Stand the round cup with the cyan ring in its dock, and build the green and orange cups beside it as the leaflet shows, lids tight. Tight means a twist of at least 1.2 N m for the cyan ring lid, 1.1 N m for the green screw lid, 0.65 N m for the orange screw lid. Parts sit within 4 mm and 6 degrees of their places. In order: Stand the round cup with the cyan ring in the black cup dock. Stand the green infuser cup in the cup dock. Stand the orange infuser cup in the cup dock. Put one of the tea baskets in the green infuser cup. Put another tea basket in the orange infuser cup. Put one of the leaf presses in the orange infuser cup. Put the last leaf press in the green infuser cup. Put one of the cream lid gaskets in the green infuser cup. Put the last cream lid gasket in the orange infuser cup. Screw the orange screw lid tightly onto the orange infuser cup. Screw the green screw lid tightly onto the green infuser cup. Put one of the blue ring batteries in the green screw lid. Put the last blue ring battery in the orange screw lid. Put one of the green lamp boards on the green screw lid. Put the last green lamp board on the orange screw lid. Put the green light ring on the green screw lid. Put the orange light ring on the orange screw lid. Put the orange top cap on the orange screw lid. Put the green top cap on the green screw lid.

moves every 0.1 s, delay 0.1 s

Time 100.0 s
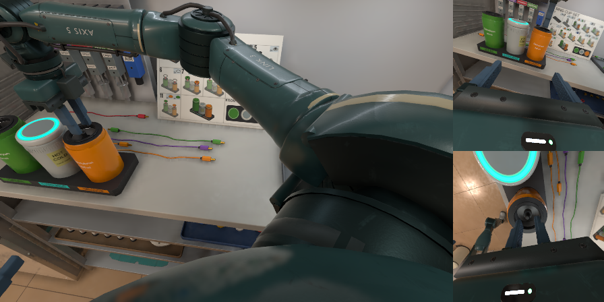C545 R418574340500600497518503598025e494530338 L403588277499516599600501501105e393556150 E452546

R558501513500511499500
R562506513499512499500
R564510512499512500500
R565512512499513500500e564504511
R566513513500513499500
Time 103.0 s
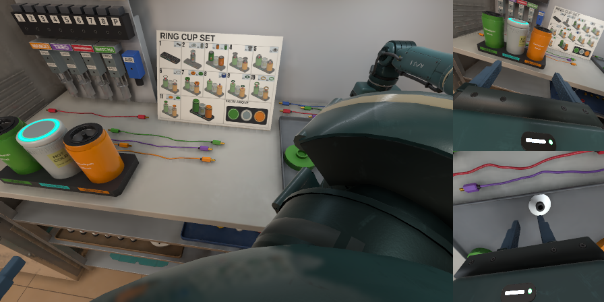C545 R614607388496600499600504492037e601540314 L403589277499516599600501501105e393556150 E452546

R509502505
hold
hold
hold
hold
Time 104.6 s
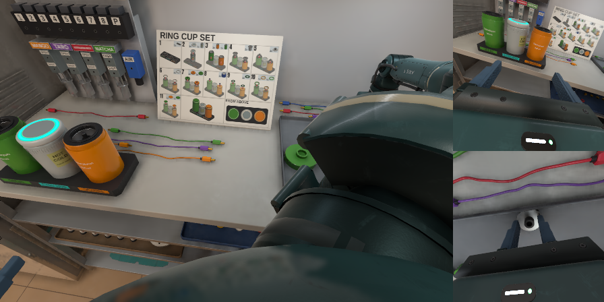C545 R617616389497600499600503492032e598541318 L403589277499516599600501501105e393556150 E452546

hold
hold
hold
hold
R500497500
R500487500
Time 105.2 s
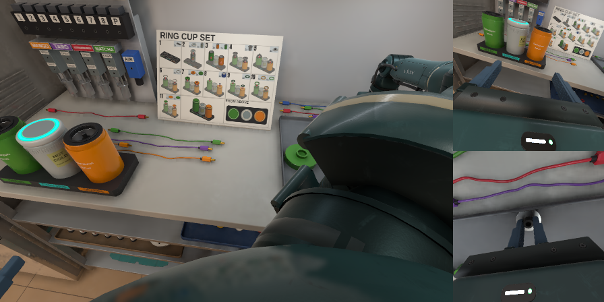C545 R617615389497600499600503492019e598541318 L403589277499516599600501501105e393556150 E452546

R500475499
R500464499
R499459500e504495494
R499459501e503497497
R499462502
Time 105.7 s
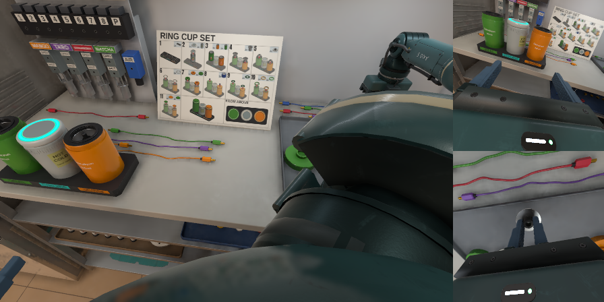C545 R617600389497600499600503492019e601539315 L403589277499516599600501501105e393557150 E452546

R500470501
R499478500
R499489500
hold
hold
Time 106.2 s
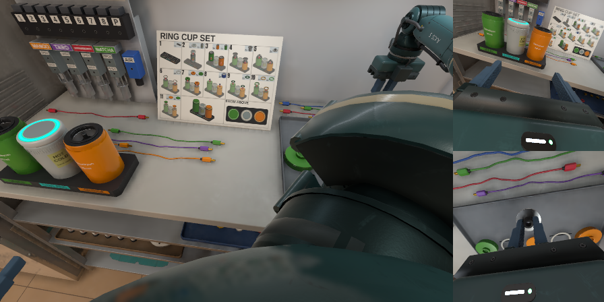C545 R617588390497600499600503492019e601537315 L403589277499516599600501501105e393557150 E452546

hold
B502502500
B507506500
B515513500
B523519500
B530525500
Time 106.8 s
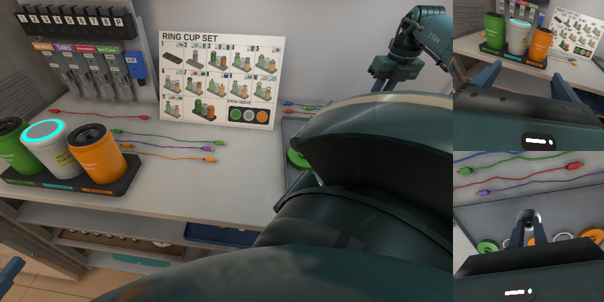C545 R617588390496600499600504492019e600537315 L403589277499516599600501501105e393557150 E452546

B535529500
B539533500
B541535500
B542536500
B541535500
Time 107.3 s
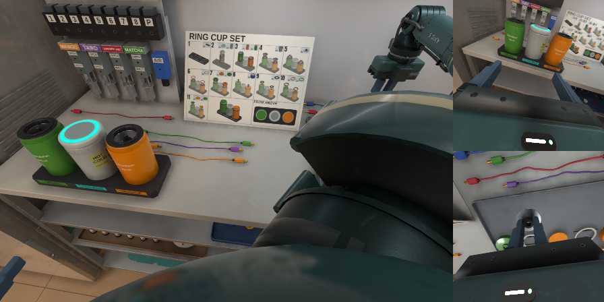C545 R617588390497600499600503492019e598537315 L403589277499516599600501501105e390557150 E452546

B539534500
B536530500
B531526500
B524520500
B517515500
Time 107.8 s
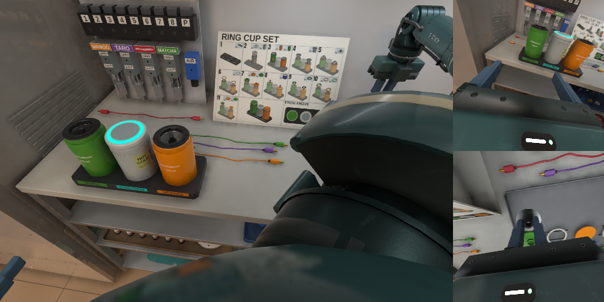C545 R617588390497600499600503492019e601537315 L403589277499516599600500501105e394557150 E452546

B509508500
R501500500
hold
hold
hold
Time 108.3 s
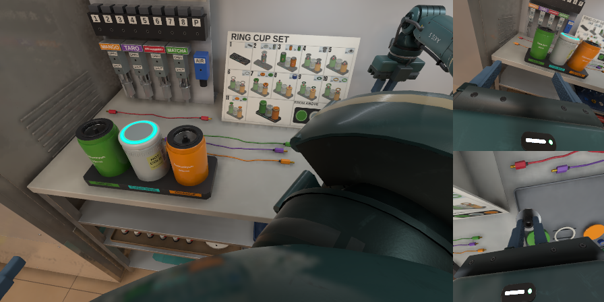C545 R617588390497600499600503492019e601537315 L403589277499516599600501501105e393557150 E452546

hold
hold
hold
R499499485500499500500
R496497469500498500500
